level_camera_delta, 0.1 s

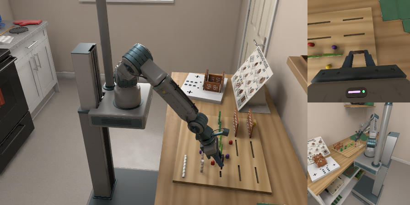R 282 888 889, 50 86 -9, -17 0 -98, 33. Base. Camera 984, -1 55 84, 100 1 0

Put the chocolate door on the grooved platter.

R497465523500500500496 B500500500
